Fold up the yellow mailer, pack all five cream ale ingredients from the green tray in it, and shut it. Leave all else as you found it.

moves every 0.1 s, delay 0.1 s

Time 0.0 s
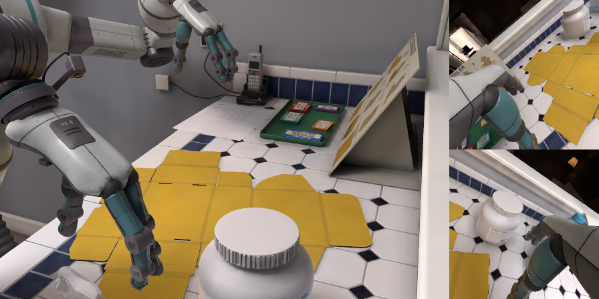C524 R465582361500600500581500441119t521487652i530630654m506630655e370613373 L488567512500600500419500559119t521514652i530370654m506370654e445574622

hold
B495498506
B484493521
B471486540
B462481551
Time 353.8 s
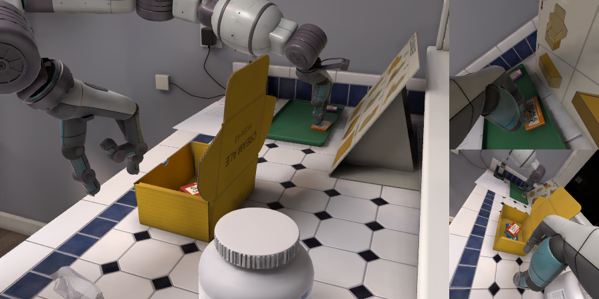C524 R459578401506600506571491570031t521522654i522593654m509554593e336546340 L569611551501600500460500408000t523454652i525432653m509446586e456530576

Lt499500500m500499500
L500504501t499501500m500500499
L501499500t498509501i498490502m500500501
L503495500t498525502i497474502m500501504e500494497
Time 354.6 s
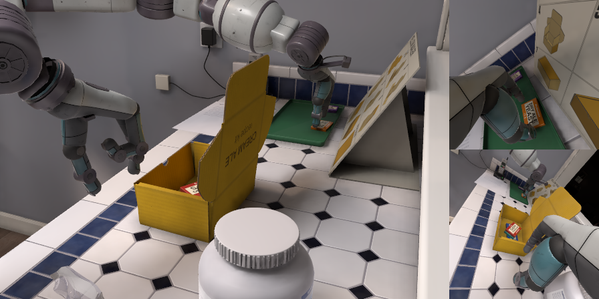C524 R459578400506600506571492570031t521522654i522593654m509554593e336546340 L570610551500600500457501410045t521488654i522399655m509446592e457529575

L502501499500503500500
L502501499500503500500
L502501499500503500500
L503501498500503499500
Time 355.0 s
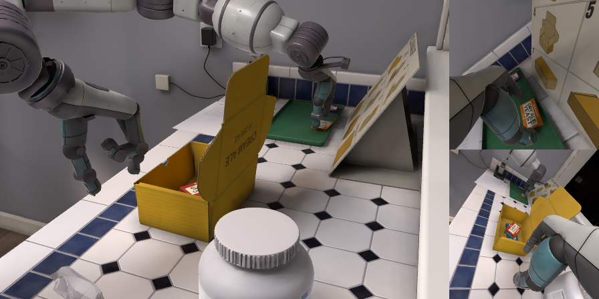C524 R459578401506600506571492570031t521522654i522593654m509554593e336546340 L571610550500600501453501412048t521489653i521395655m509446593e457529576

L503501499501503499500
L502502499501502500500
L501505499500501500500
L500508499
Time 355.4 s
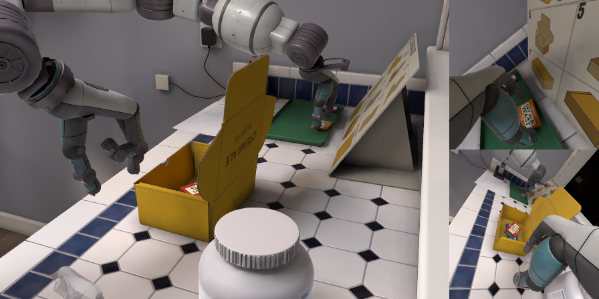C524 R459578400506600506571492570031t521522654i522593654m509554593e336546340 L572611550501600501450502413048t521489653i521395655m509446593e457530575

L500509500
L500508500
L500505500
hold
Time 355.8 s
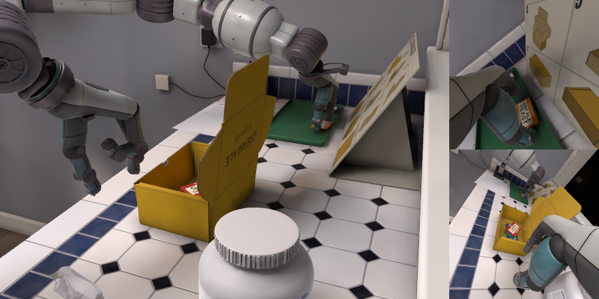C524 R459578400506600506571492570031t521522654i522593654m509554593e336546340 L572613550501600501450501413048t521489653i521395655m509446593e457531575

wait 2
Lt500495500i500503500
Lt500493500i500504500
Li500504500
Li500505500
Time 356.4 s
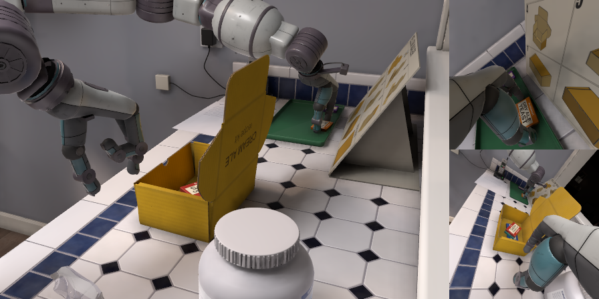C524 R459578400506600506571491570031t521522654i522593654m509554593e336546340 L572613549501600500450501413044t521487653i521398655m509446593e457531575

L501503501i500505500
Lt500495500i500505500
L501502501i500505500
Lt501497500i501502500
Lt501492499i501507499m500500498
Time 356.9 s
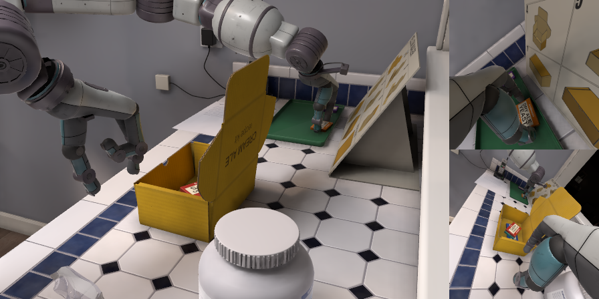C524 R459578400506600506571492570031t521522654i522593654m509554593e336546340 L572613550501600501450501413041t521486653i521403655m509446593e457531575

Lt501486499i502512499m500501496
L500499501t501485499i501513498
L500495501t501483499i501514498m500500496
L500487500m500500496
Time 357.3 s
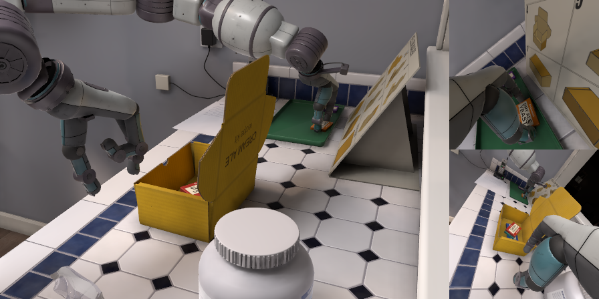C524 R459578400506600506571492570031t521522654i522593654m509554593e336546340 L572613550501600501450501413038t521483653i521404654m509447588e457531575

L500477499t501485498m500500496
L500478499t500490498i501509499m500500496e500487502
L500488500t500492499i501508499m500500496
R500500500 L500501500t499507502i499494502m500499509
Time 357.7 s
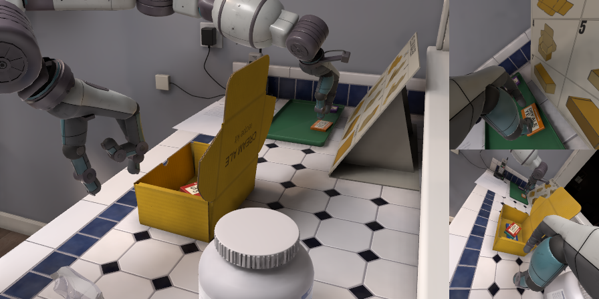C524 R459578401506600506571492570031t521522654i522593654m509554593e336546340 L572605550501600501450502413010t522465651i524422652m509446583e457526576

Lt499506502i499494502
Lt500502502i500498502
Lt500495500
Lt500493500i500504500
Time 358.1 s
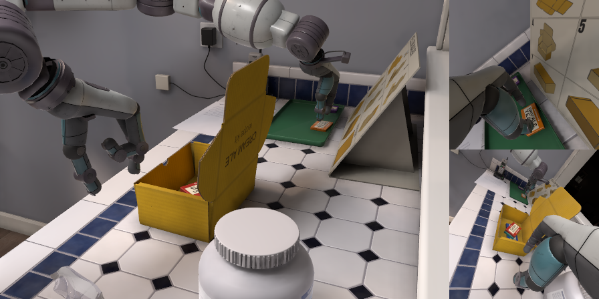C524 R459578401506600506571492570031t521522654i522593654m509554593e336546340 L572606550501600501450502413016t521468653i523418655m509446593e457527576

Lt500494500i500505500
Lt500496500i500505500
Lt500496500i501505500
Lt500496500i501505500
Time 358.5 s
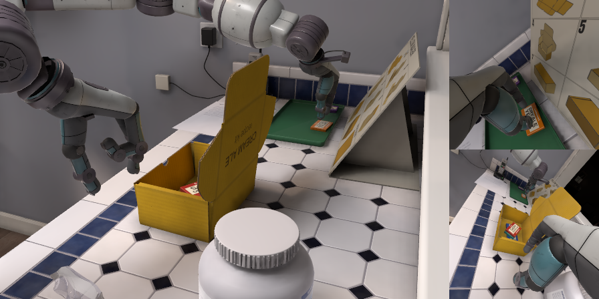C524 R459578401506600506571492570031t521522654i522593654m509554593e336546340 L572606550501600501450502413006t522461653i524424655m509446593e457527576

L500500500t500496500i501505500
Lt500496500i500505500
Lt500496500i500505500
Lt500495500i501505500
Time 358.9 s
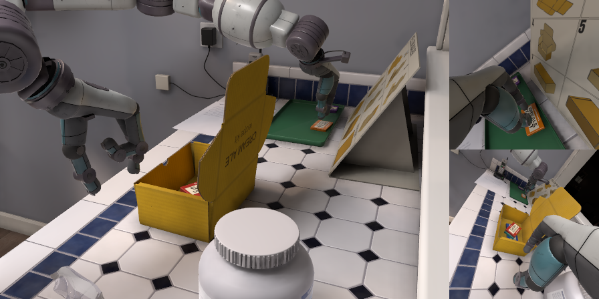C524 R459578401506600506571492570031t521522654i522593654m509554593e336546340 L572606550501600501450502413000t522457653i524429655m509446593e457527576

Lt500495500i501505500
L498500499500501500500t499503500i499495500
L493500496500505500500t500508500i499490500
L490499493500508500500t500511500i498487500
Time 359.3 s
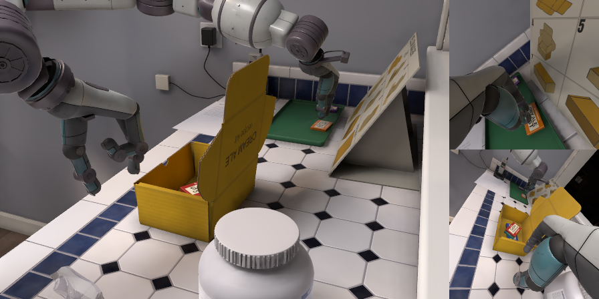C524 R459578400506600506571492570031t521522654i522593654m509554593e336546340 L571606549501600501448502415000t521457653i524428655m509446593e456526578

L488499492499508500500t500511500i498488500
L488499492499508500500t500511500i499489500
L488500492500509500500t500511500i499489500
L488500492500509501500t500511500i499489500
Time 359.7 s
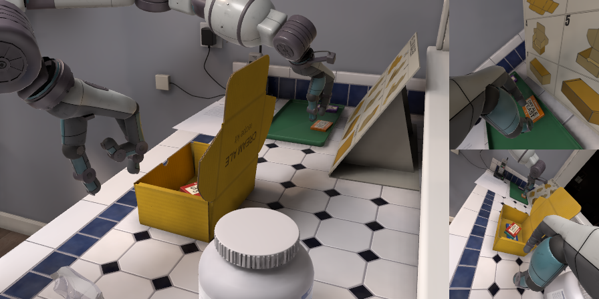C524 R459578401506600506571491570031t521522654i522593654m509554593e336546340 L566605545502600501437502422021t521471653i523413655m509445593e454525586

L488499493499509501500t500512500i499489499
L489499493499509501500t500512500i499489499
L489500493499508501500t500512500i500489500
L489500492499508500500t500511500i500489500
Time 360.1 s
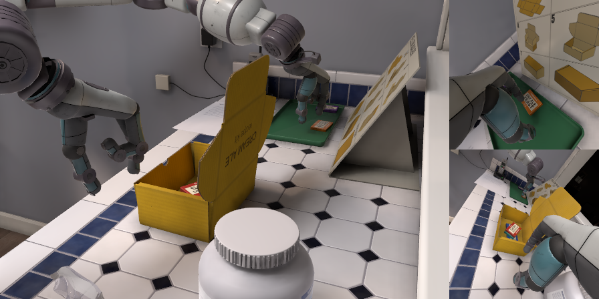C524 R459578401506600506571491570031t521522654i522593654m509554593e336546340 L561605542501600501428501431043t521485653i521398655m509446593e451524592

L489500493500509500500t500511500i500490500
L488500494500509501500t500511500i500490500
L488500493499509501500t500511500i500489500
L491500495499507500500t500511500i500489500
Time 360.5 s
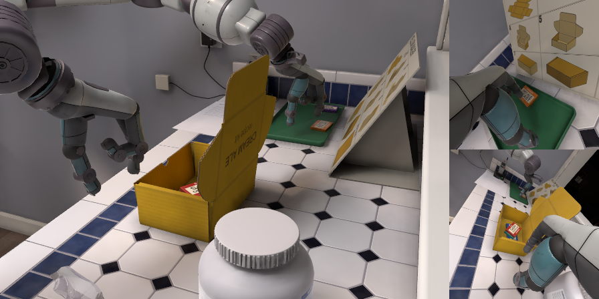C524 R459578400506600506571491570031t521522654i522593654m509554593e336546340 L555605539501600500419501442068t521502654i521382655m509446593e449524598

L498503499t500511499i500490499
L503506501t500510498i500491498
L505508503500500501500e501500497
L504508503e501499497
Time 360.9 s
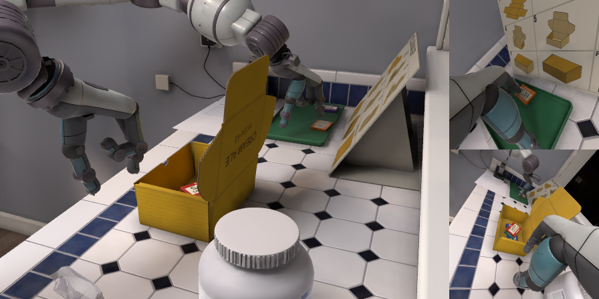C524 R459578400506600506571492570031t521522654i522593654m509554593e336546340 L556607540500600500418500443084t521513652i521371653m509445593e448524598

L504507503
L503507503
L501506502
L501505501
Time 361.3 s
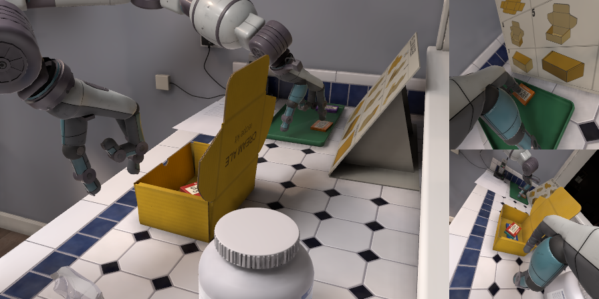C524 R459578401506600506571492570031t521522654i522593654m509554593e336546340 L557610541500600500418500443085t521513652i521371653m509446593e449525597

L500505500
L500504500
L500502500
hold
